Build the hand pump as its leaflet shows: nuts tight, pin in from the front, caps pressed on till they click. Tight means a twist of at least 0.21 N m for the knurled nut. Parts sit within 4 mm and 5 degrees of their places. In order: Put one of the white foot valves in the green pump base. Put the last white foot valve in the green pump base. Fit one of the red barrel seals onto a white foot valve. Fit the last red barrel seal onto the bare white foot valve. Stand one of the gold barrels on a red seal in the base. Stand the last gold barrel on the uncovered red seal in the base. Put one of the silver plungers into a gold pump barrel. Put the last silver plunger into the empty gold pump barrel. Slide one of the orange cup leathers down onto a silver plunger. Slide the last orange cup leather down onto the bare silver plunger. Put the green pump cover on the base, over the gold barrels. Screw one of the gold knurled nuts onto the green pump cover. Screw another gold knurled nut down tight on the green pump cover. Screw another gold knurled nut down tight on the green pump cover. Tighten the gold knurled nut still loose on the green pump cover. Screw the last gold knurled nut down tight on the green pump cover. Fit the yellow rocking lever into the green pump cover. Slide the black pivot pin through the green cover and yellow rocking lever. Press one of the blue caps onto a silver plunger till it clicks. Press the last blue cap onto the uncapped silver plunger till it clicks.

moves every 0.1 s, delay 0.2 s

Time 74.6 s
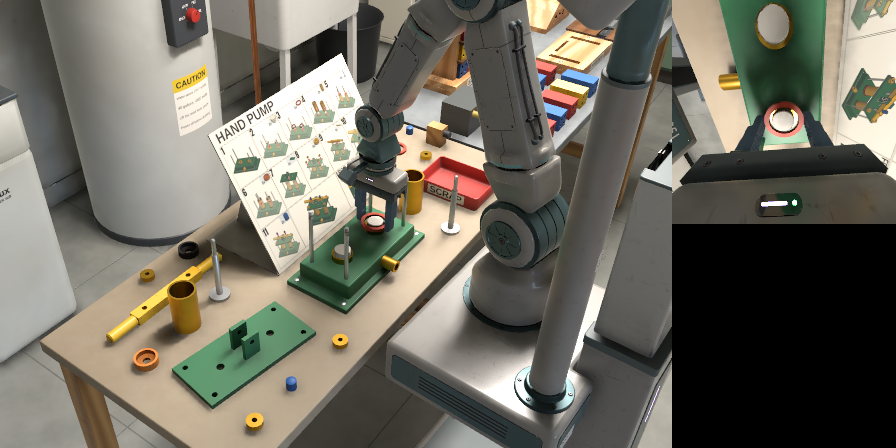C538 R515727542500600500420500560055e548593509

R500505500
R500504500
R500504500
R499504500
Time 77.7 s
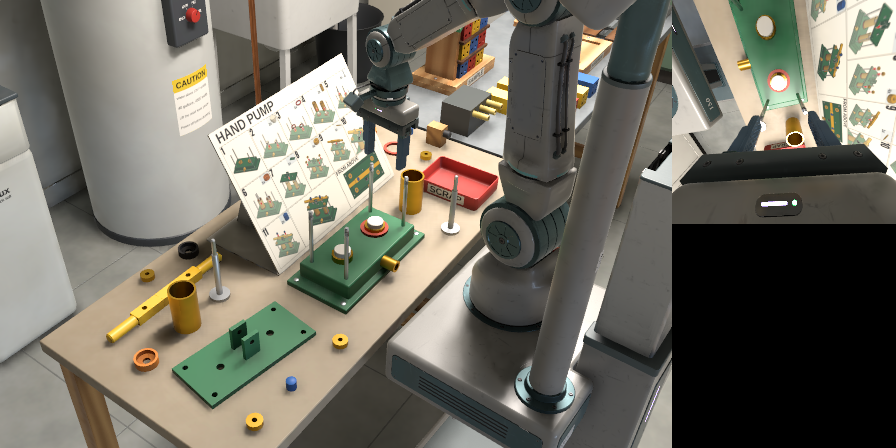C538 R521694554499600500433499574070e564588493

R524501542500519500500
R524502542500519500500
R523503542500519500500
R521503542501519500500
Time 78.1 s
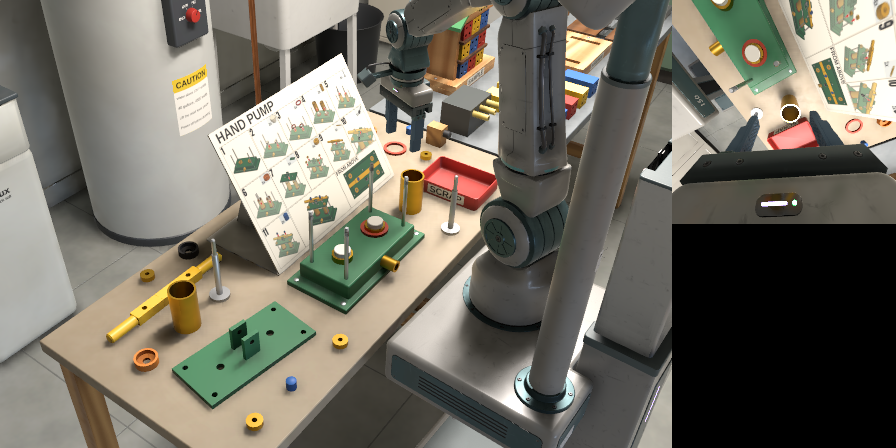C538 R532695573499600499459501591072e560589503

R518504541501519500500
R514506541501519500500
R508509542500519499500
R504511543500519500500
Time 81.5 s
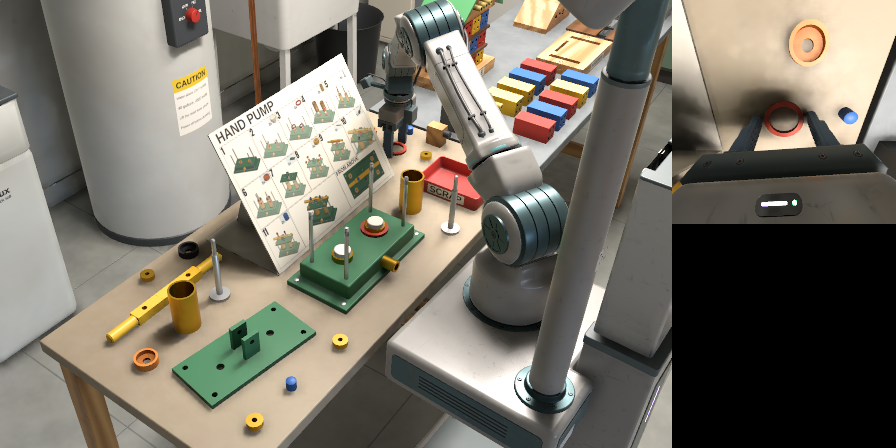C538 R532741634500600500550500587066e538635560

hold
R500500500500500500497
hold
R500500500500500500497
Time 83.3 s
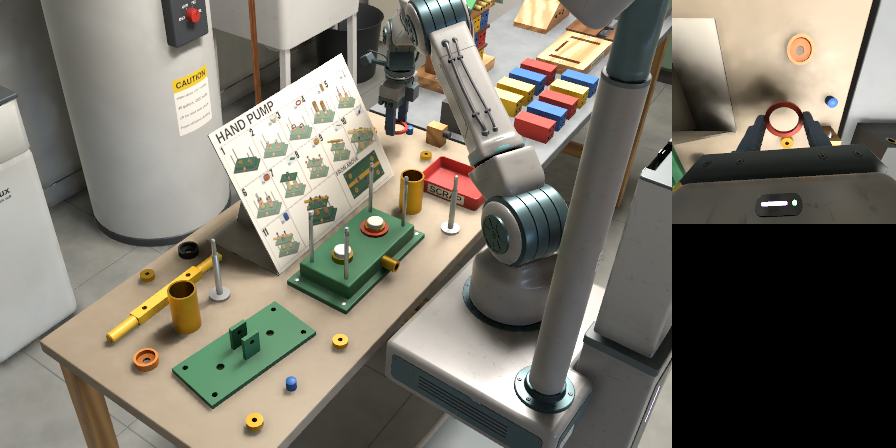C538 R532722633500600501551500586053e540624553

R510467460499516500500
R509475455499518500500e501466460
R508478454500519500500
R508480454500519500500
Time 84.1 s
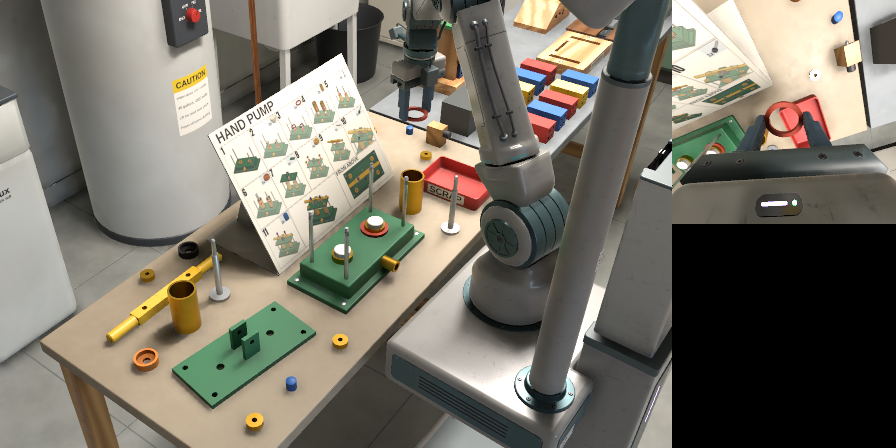C538 R539699599499600501585500552053e546598521

R493489454499519499500
R487492455500519500500
R483495456500519500500
R478496456499519500500
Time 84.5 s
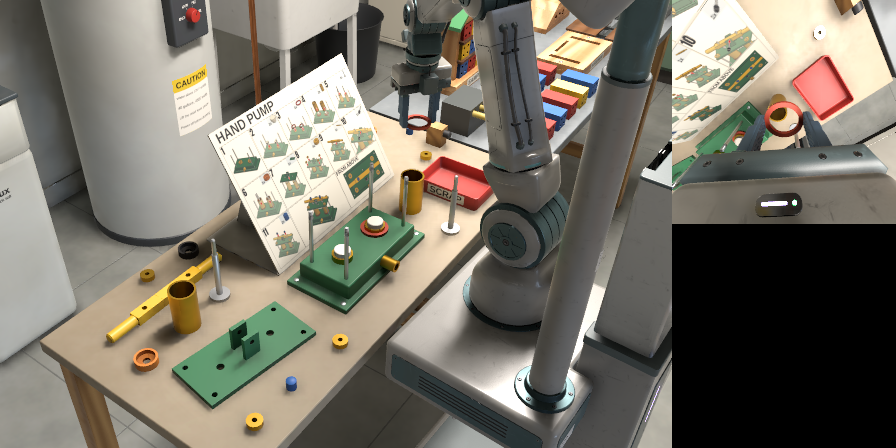C538 R535694578500600501597500524053e553591505

R474498457499519500500
R471499457499519500500
R471500456500519500500
R472500457500519500500
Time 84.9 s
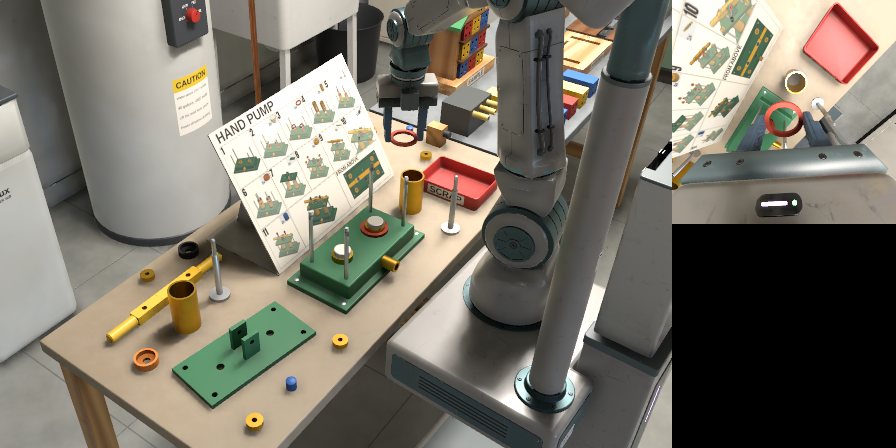C538 R526693562500600501600500500053e561588495

R473500457499519500500
R473500457499520501500
R473500456500520501500
R474500456500519500500
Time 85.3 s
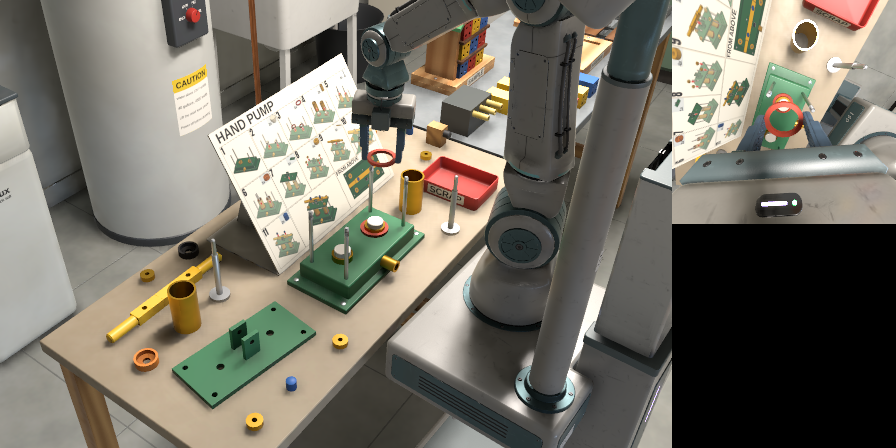C538 R513693542500600501595500469053e567587490

R473501458499519500500
R473507460499518500500
R476515464499516500500
R484531477500511501500
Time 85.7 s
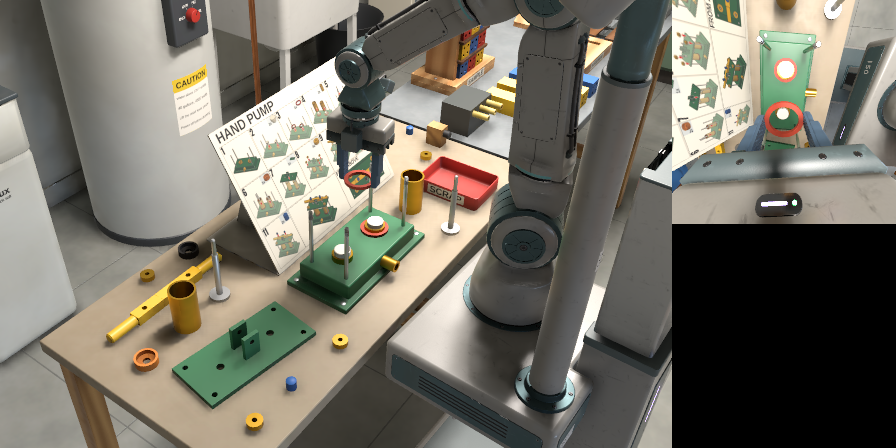C538 R502695524501600501584500446053e567587488

R492543492
R498546500
R500541501
R501532499
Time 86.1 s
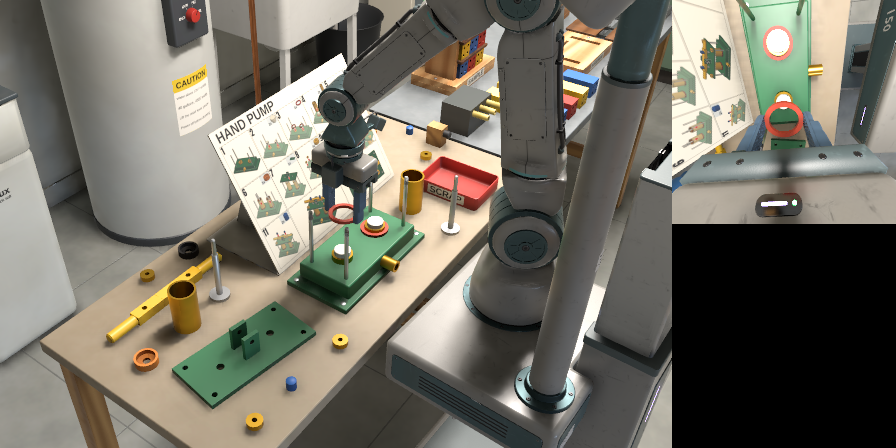C538 R499712520500600501580500440053e554589490

R501522499500500500500
R500512499
R500504500
R500500500
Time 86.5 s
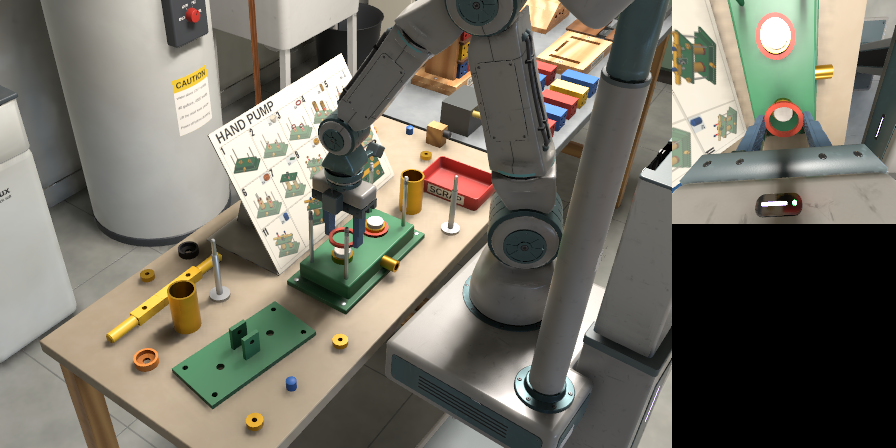C538 R499720520500600500580500440053e545591493

hold
hold
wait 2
R499502500
R499505500
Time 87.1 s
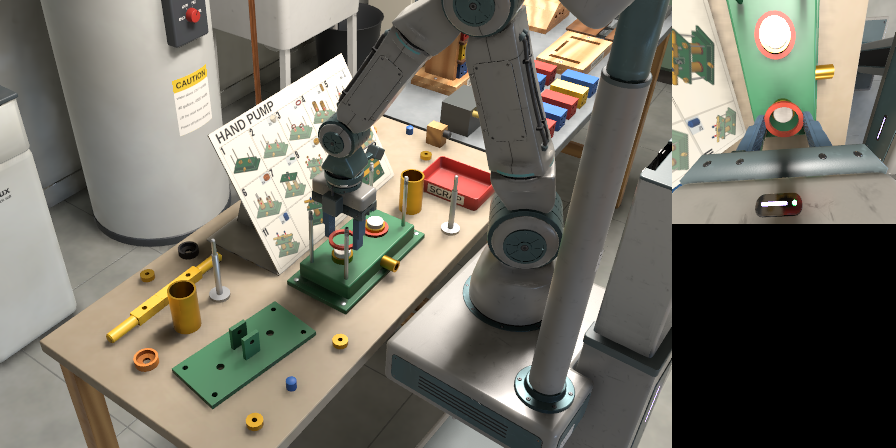C538 R499720520500600501580500440053e545591493

R499509500
R499511500
R499511501
R500510501
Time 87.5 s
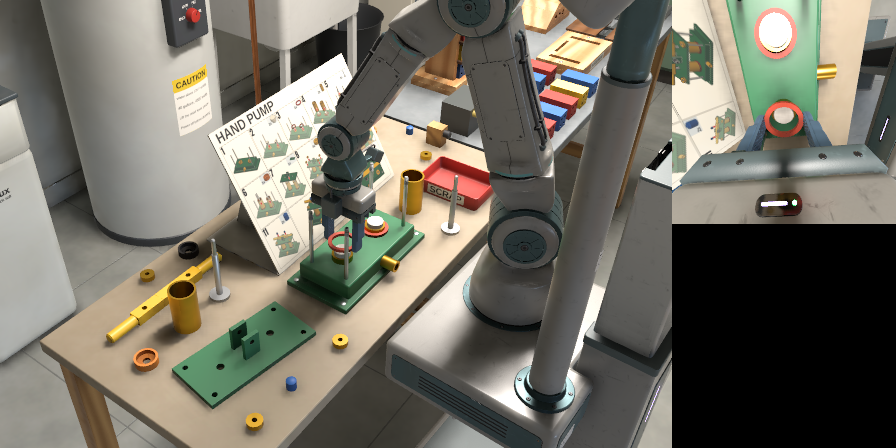C538 R499723520500600501580500440053e542592494

R500507500
R500505500
hold
hold
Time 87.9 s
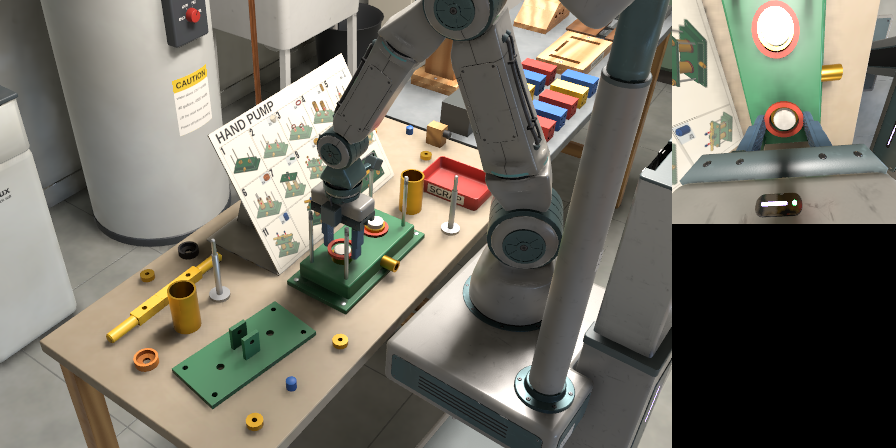C538 R498726520500600501580500440053e538593495

hold
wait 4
R500501500
R500502499
R500504499
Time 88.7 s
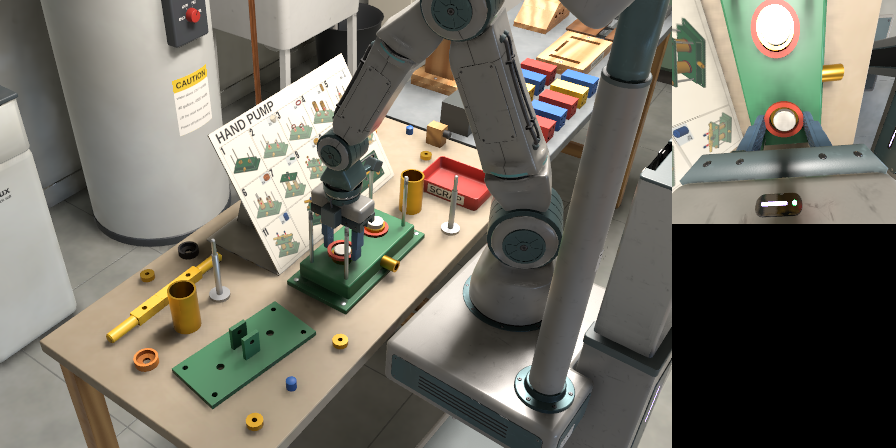C538 R498727520500600501580500440053e538593495

R500504499
R500504500
R500504500
R500504500
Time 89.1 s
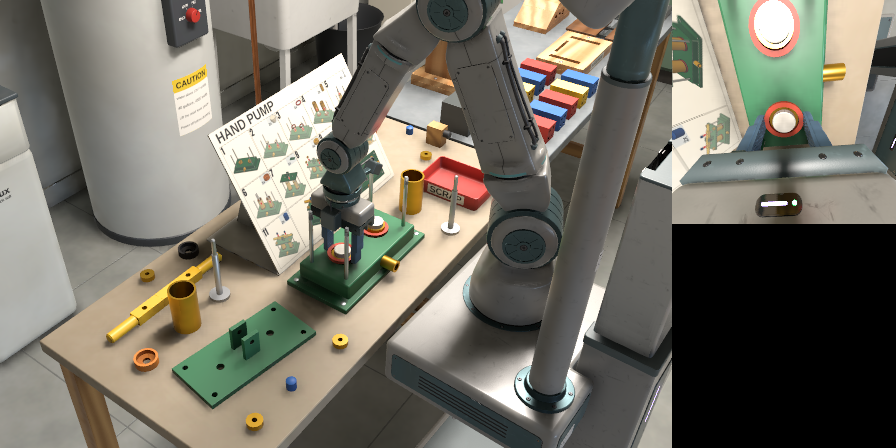C538 R498728520500600501580500440053e537594495

R500504500
hold
R500502500
hold
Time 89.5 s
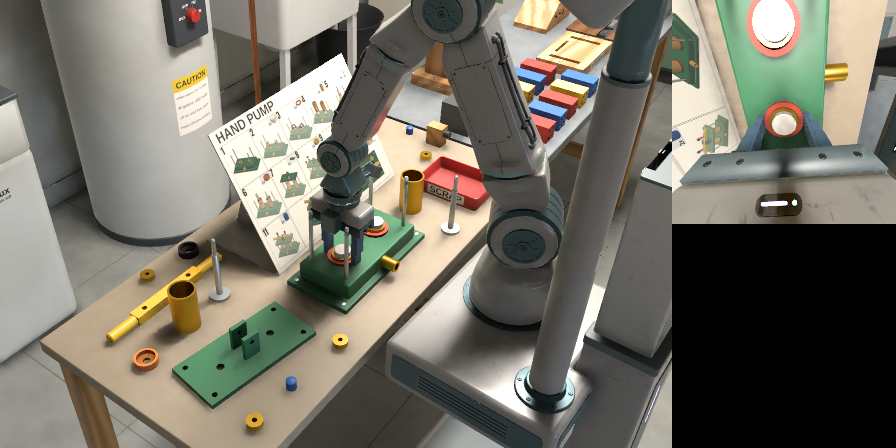C538 R498730520500600501580500440053e535595496

hold
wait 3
R500500500500500500515
hold
hold
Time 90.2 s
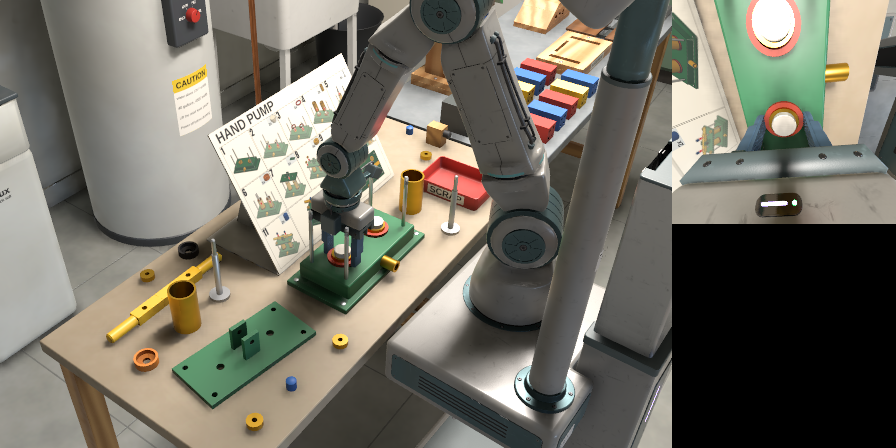C538 R498730520500600501580500440065e535595496

hold
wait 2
R500488501
R500474501
R501461500
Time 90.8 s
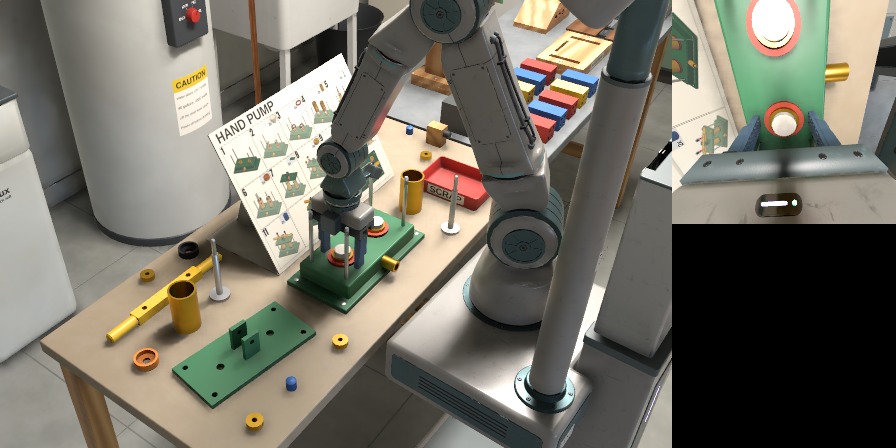C538 R498729520500600500580500440068e536594495

R502454500
R501450500
R500450500
R492453496
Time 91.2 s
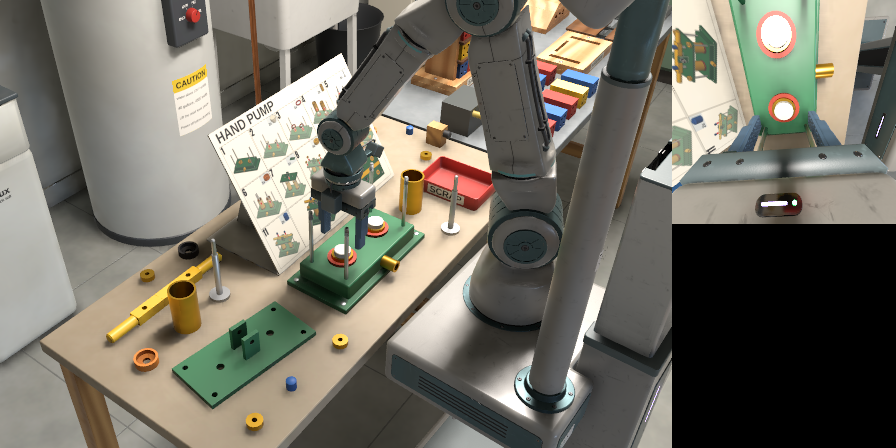C538 R499713520500600501580500440068e553589490

R482460491500500500505
R468477486
R458494482
R452503480499500499497
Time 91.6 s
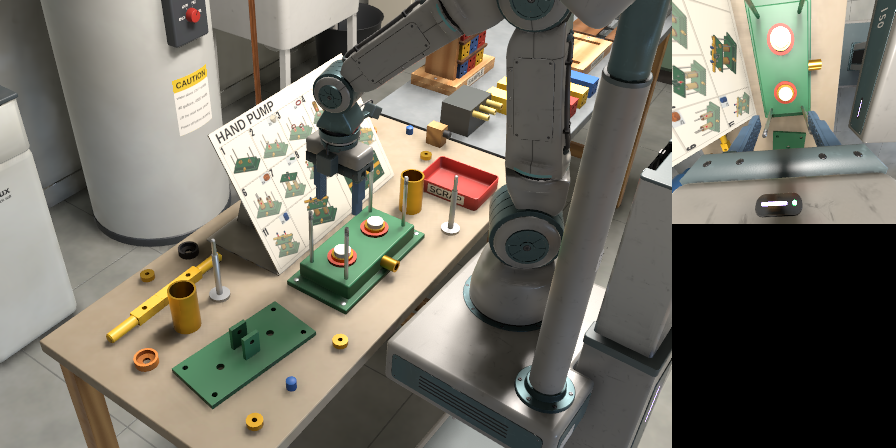C538 R494695518499600501580501440073e561588488

R451504480
R453502480
R453502479
R453502478e464513492
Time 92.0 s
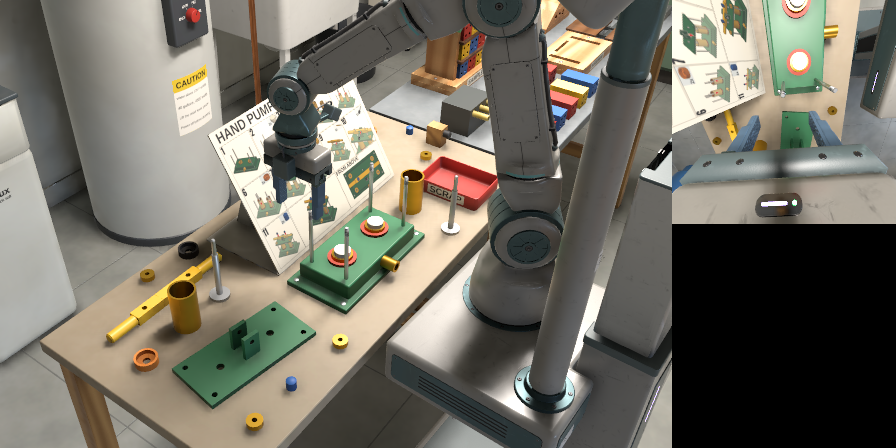C538 R475695510501600500580500440070e544591488

R453503479
R454502479
R454502479
R454503479
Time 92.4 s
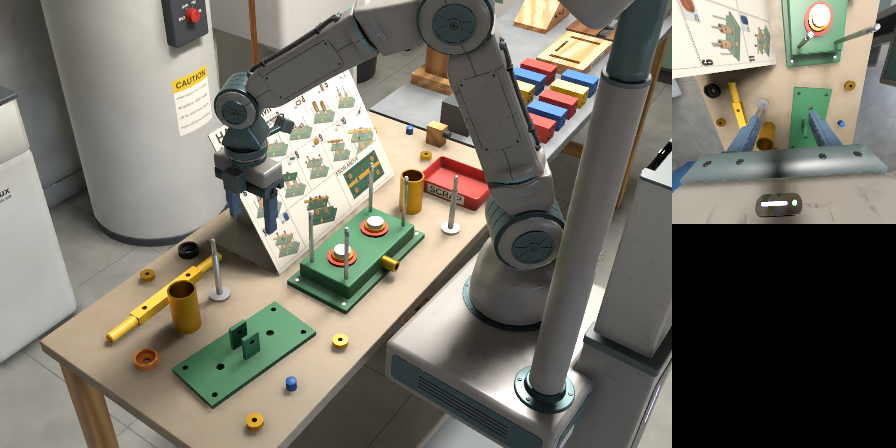C538 R453696500501600500580499440070e529597485

R455507479
R460517481
R468528484
R481536490
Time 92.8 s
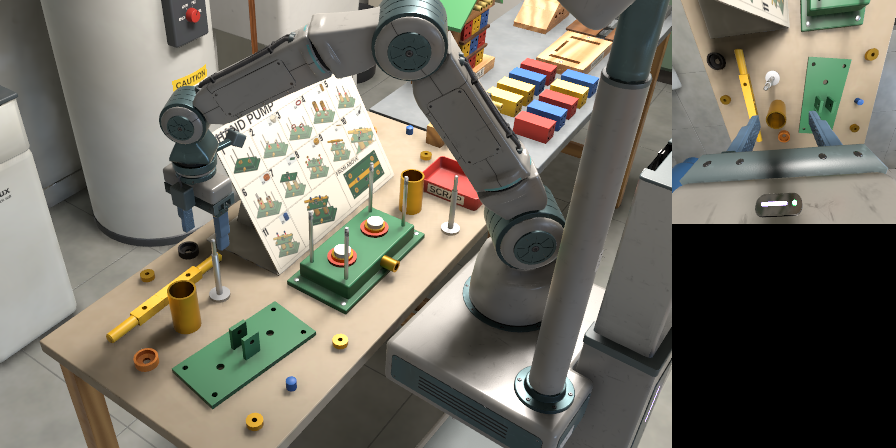C538 R434700491501600500580500440070e514606482

R492536495
R499530499
R499521499
R499511500
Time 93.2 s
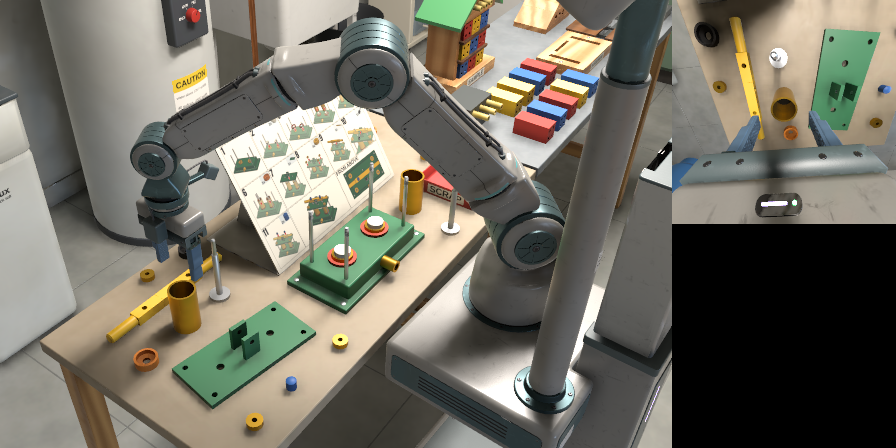C538 R429712488501600500580499440070e506613481

hold
hold
hold
hold
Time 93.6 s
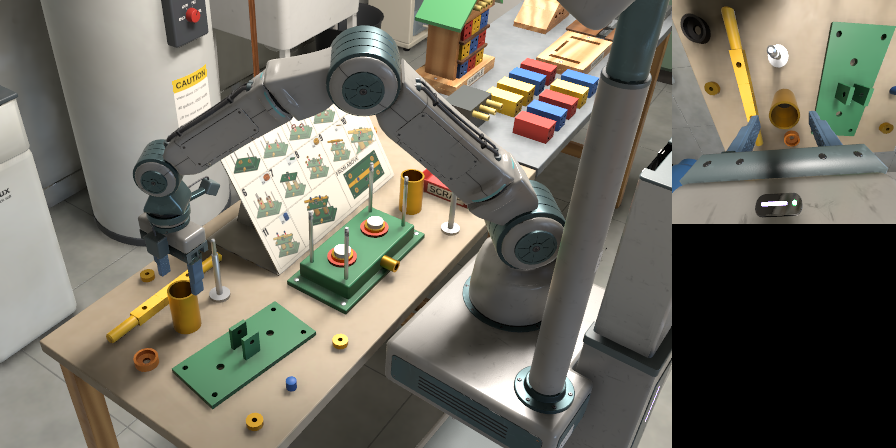C538 R429716488500600500580500440070e505614481

R500505500500500500497
R500510500
R500516498500500500497
R499518498
R500518499
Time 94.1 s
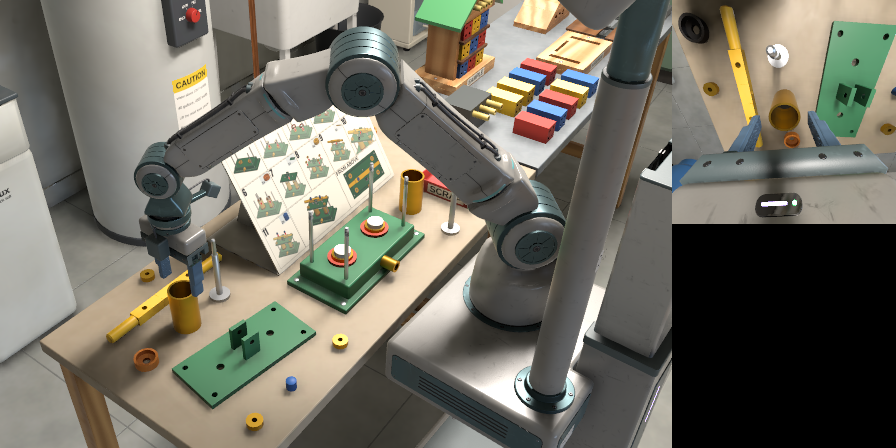C538 R429720488500600500580500440064e503615481

R500516500
R500513500
R499509500
R500505500500500500503
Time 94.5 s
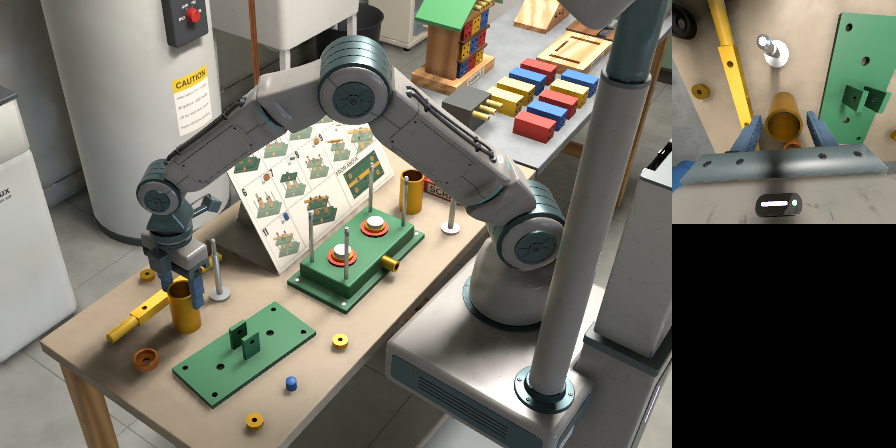C538 R429726487500600500580500440064e501618481

hold
R500500501500500500497
hold
hold
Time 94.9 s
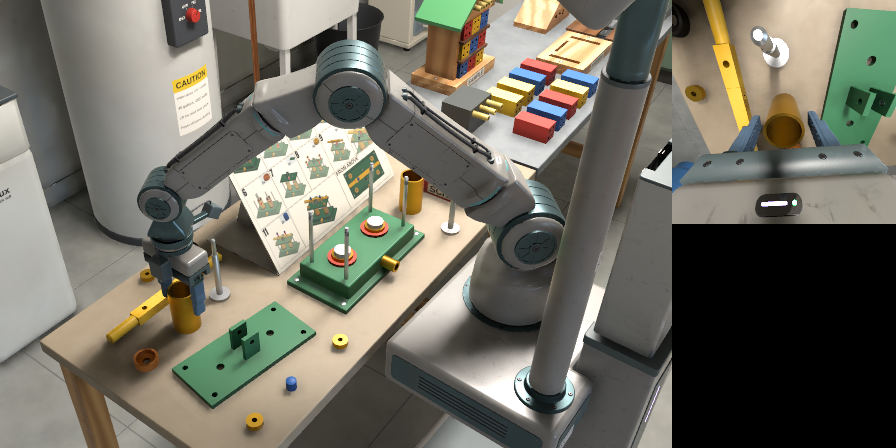C538 R429728487500600500580500440064e500619481

hold
R500499500500500500495
hold
R500500500500500500495
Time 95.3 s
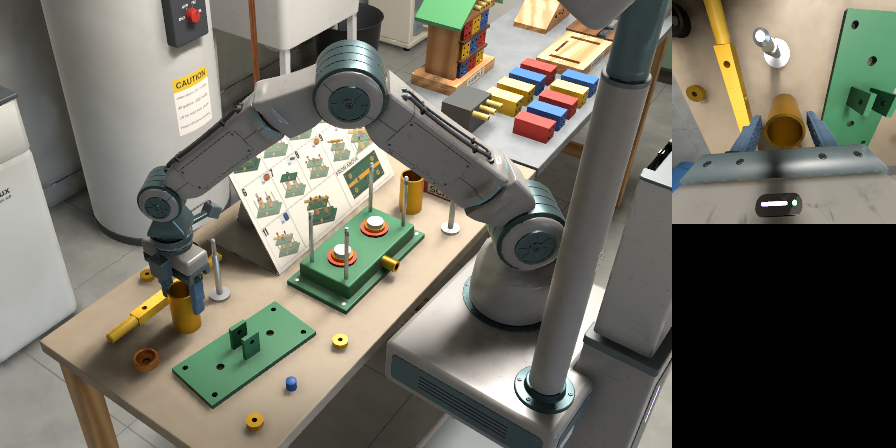C538 R428728488500600500580500440059e500619481

hold
R501500500500500500495
hold
R500500500500500500495
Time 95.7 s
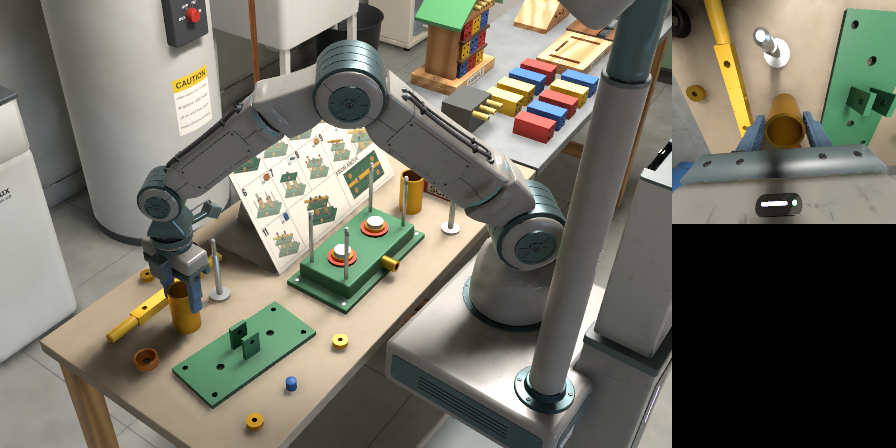C538 R428728488500600500580500440049e500619481

hold
hold
hold
R500488500
R501474500
